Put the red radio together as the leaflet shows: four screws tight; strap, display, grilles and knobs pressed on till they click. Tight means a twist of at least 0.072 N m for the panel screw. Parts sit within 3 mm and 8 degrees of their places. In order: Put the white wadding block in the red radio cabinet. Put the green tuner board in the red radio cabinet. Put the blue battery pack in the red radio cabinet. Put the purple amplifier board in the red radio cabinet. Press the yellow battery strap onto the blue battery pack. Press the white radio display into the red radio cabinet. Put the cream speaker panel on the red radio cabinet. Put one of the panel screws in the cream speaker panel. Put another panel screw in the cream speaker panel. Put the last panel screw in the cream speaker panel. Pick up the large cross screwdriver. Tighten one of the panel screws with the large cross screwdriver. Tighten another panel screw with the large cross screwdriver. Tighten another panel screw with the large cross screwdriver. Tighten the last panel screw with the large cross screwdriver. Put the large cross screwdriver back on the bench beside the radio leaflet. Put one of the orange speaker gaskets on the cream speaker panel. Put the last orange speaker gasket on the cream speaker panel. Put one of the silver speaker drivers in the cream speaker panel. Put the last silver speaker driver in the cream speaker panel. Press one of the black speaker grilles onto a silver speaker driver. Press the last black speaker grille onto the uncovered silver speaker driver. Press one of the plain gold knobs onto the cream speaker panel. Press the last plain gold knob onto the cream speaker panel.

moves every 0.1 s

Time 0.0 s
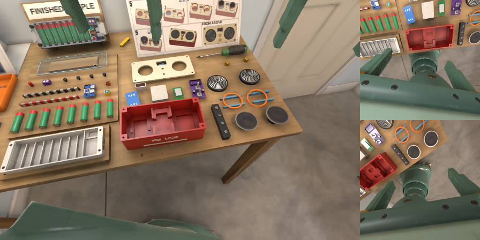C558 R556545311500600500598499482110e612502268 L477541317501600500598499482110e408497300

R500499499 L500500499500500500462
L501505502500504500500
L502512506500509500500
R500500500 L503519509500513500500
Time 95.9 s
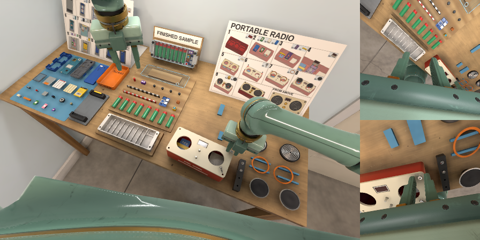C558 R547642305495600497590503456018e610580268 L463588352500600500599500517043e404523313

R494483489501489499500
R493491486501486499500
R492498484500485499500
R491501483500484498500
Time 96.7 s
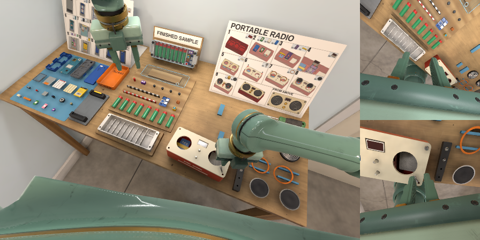C558 R540638293499600499600501498018e608580270 L463588352500600500599500517043e404523313

R492502486500486499500
R494506489501489499500
R496506493501493499500
hold
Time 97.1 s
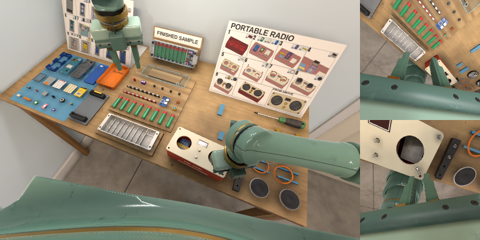C558 R537639288501600499599499515018e606582270 L463588352500600500599500517043e404523313

hold
R500500500
hold
R500503499500499500500e499505496
R500509499500497500500
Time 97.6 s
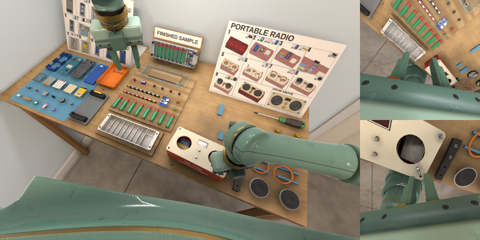C558 R537641288501600499599499516018e606583269 L463588352500600500599500517043e404523313

R500512500500497500500
R500512500
R500508500
hold
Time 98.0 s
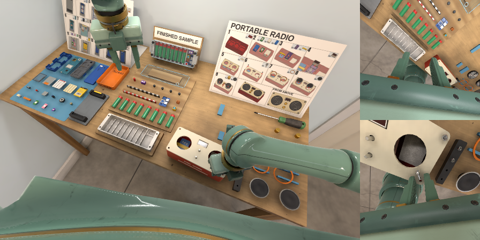C558 R537645288501600499598499518018e605585267 L463588352500600500599500517043e404523313

R500500499
hold
hold
R500500499500500500482 L500500499500500500478
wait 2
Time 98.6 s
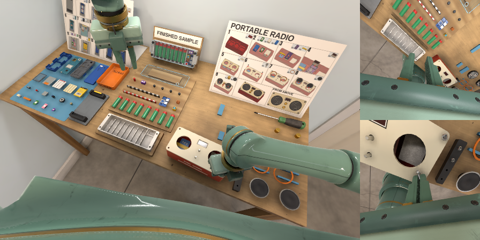C558 R537645288501600499598499518002e605586267 L463588352500600500599500517021e404523313

R500500500 L500499500
hold
R500496500 L506500496500502500500
R500490500 L513503491500504500500
